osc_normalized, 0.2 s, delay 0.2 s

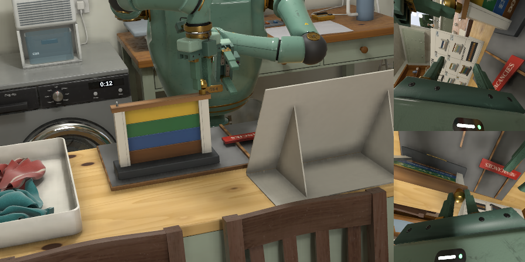R 602 -72 1082, 0 0 -100, -65 76 0, 26. L 505 21 1057, 94 16 -31, -31 -5 -95, 69. Camera 2184 -195 1550, -93 6 -35, 9 99 -7

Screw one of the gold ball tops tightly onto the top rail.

[0.000, 0.000, 0.000, -0.001, 0.000, -0.061, 0.60, 0.000, 0.000, 0.000, 0.000, 0.000, 0.000, -0.25]
